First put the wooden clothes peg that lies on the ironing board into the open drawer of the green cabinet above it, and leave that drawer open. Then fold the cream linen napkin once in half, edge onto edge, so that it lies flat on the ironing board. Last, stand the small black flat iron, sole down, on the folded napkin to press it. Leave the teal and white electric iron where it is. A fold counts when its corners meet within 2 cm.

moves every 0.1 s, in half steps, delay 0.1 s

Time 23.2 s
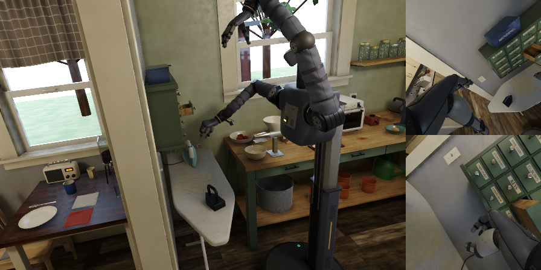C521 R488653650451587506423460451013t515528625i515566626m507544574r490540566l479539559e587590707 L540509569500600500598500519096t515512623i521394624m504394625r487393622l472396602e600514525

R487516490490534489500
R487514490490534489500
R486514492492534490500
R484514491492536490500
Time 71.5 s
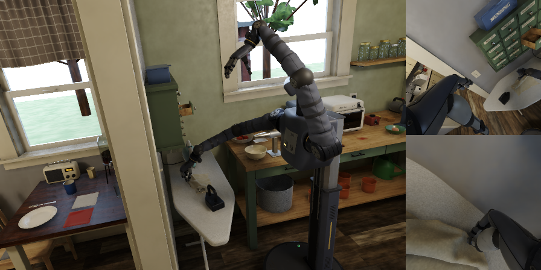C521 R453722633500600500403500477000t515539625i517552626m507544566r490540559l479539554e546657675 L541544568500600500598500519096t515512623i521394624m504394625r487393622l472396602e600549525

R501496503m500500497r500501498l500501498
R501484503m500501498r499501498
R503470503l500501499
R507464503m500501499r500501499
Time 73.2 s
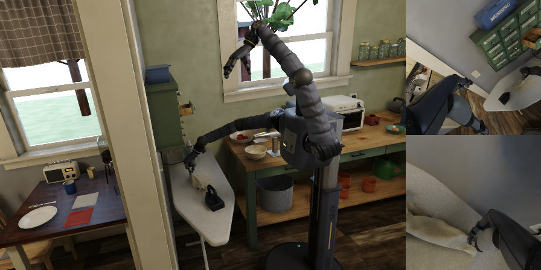C521 R462708638500600500404500473000t515539625i517552626m507545562r490543556l478541551e553649686 L540544569500600500598500519096t515512623i521394624m504394625r487393622l472396602e600549525

R550520525500490500500
R545528522500492500500
R542532519498494499500
R535532516499496497500
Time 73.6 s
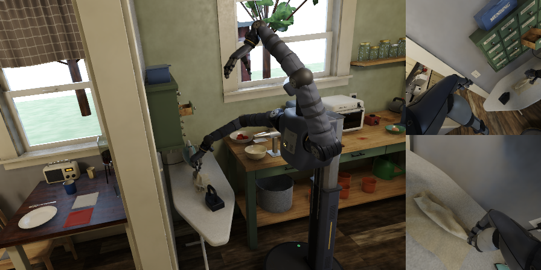C521 R473711644499600501406500467000t515539625i517552626m507545562r490543556l478541551e562646694 L540544569500600500598500519096t515512623i521394624m504394625r487393622l472396602e600549525

R527530512
R520528509500498500500
R515524507
R507514503
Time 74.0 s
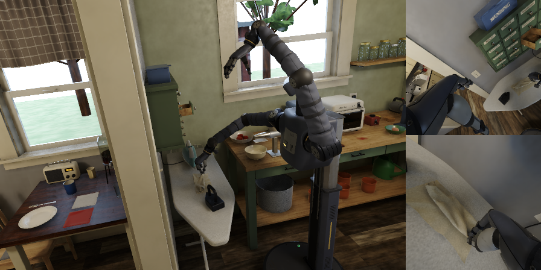C521 R479718647500600500406500465000t515539625i517552626m507545562r490543556l478541551e566646696 L540544569500600500598500519096t515512623i521394624m504394625r487393622l472396602e600549525

hold
hold
hold
hold
hold
hold
hold
hold
hold
hold
R502500501
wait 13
Rt501510496i501490496m500500501
Rt501497499i500503500m500499504r500500503l500500501
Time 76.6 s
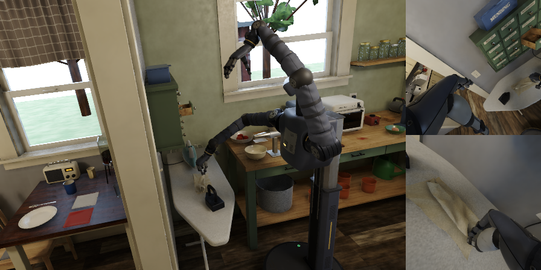C521 R480720647500600500407500464000t515539625i517552626m507545562r490543556l478541551e567646696 L540544569500600500598500519096t515512623i521394624m504394625r487393622l472396602e600549525

Rt500479500i498522501m500500507r500496505l501498506
Rt501471500i499528500m500499509r500499507l501498505
Rt500474500i499528499m500500505r500499504l500499503
Ri500515498r500500502l500500502
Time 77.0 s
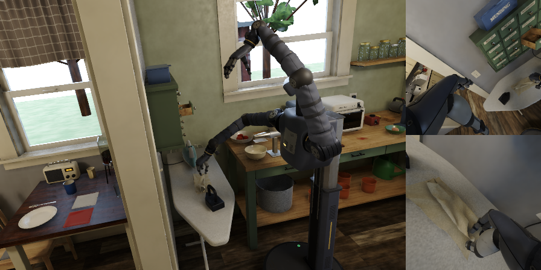C521 R480720647500600500407500464019t515523625i515569627m507545569r490540561l479540556e567646696 L540544569500600500598500519096t515512623i521394624m504394625r487393622l472396602e600549525

Ri500506499m500499503r500500502
Rt500499500r500500502
Rr500500502l500500502
Rr500500502
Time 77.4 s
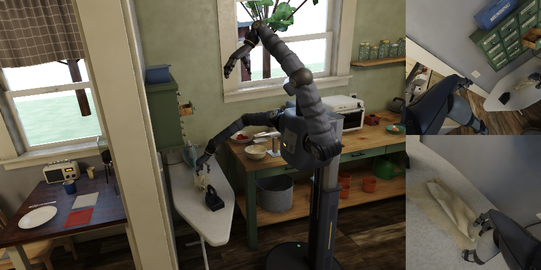C521 R480720647500600500407500464040t515509624i515584625m507543574r490541564l478540557e567646696 L540544569500600500598500519096t515512623i521394624m504394625r487393622l472396602e600549525

hold
Rr500499501l501500501
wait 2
R501494498
R501478498
R496460498501502498500
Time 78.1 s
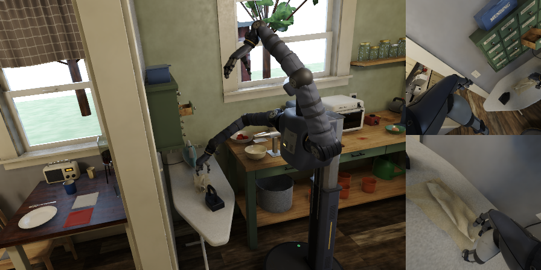C521 R480719647500600500407500464040t515509624i515584625m507543574r490540566l479539560e567646697 L540544569500600500598500519096t515512623i521394624m504394625r487393622l472396602e600549525

R494448493502504496500
R490450484504508491500
R480462471506516483500
R475482467506518481500
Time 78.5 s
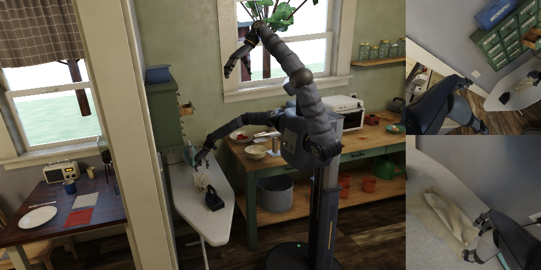C521 R479709645505600502405505469040t515509624i515584625m507543574r490540566l479539560e566644696 L541544569500600500598500519096t515512623i521394624m504394625r487393622l472396602e600549525

R482508477504512486500
R493524492
R500518500
hold
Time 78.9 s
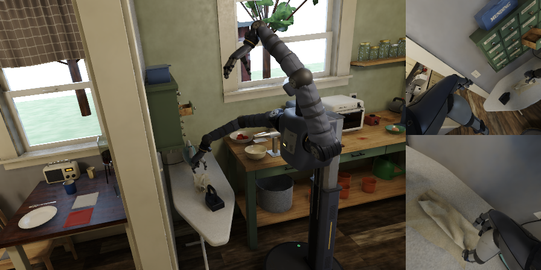C521 R476711641514599503404514477040t515509624i515584625m507543574r490540566l479539560e558647691 L540544568500600500598500520096t515512623i521394624m504394625r487393622l472396602e600549525

hold
hold
R500514496
R502528495
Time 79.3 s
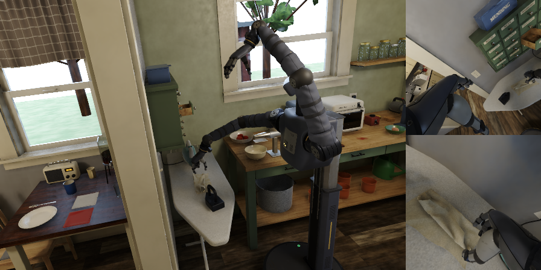C521 R476711641513599503404514476040t515509624i515584625m507543574r490540566l479539560e558648691 L540544569500600500598500519096t515512623i521394624m504394625r487393622l472396602e600549525

R503538497e494510493
R504540502e497506497
R513528506500498500500
R524514511500496500500
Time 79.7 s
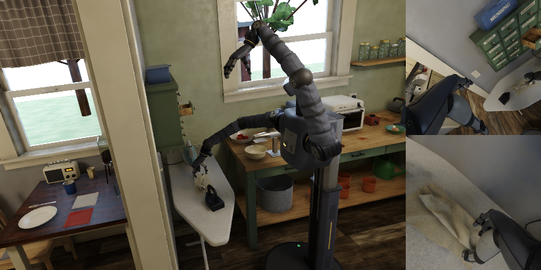C521 R477719641513599503404514476040t515509624i515584625m507543574r490540566l479539560e558650690 L540544569500600500598500520096t515512623i521394624m504394625r487393622l472396602e600549525

R530504516500494500500
R531500518500494500500
R531500518500494500500
R531500518500494500500
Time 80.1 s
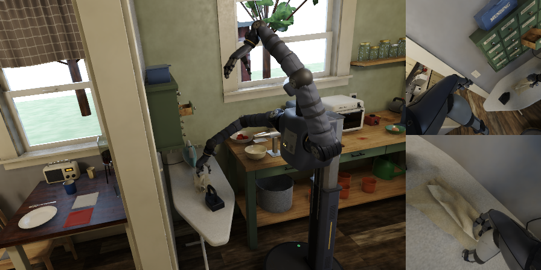C521 R483720644513599504405514472040t515509624i515584625m507543574r490540566l479539560e562648693 L541544569500600500598500519096t515512623i521394624m504394625r487393622l472396602e600549525

R531500518500492500500
R531500518500492500500
R530500520500494500500
R530500520500494500500
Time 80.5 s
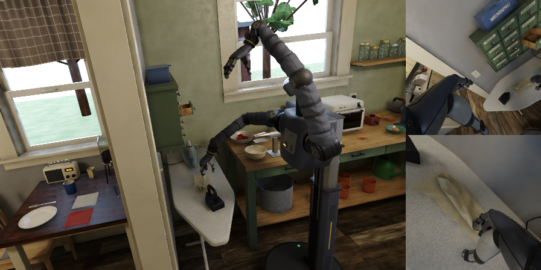C521 R489720648513599505406513467040t515509624i515584625m507543574r490540566l479539560e568645697 L540544569500600500598500519096t515512623i521394624m504394625r487393622l472396602e600549525

R529500519500492500500
R528500521501492498500
R530500522501492498500
R530500520
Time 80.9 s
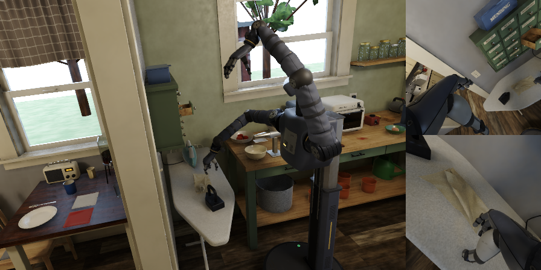C521 R496720653513599506408514462040t515509624i515584625m507543574r490540566l479539560e573641701 L540544569500600500598500519096t515512623i521394624m504394625r487393622l472396602e600549525

R531498523500498500500
R530490522
R523466517
R514442508
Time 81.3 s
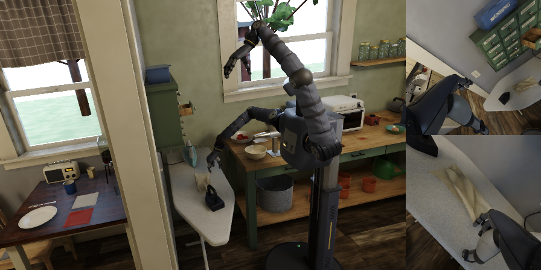C521 R502718657513599506409514461040t515509624i515584625m507543574r490540566l479539560e579636704 L540544569500600500598500519096t515512623i521394624m504394625r487393622l472396602e600549525

R505442502
R500458500
R498478499
hold
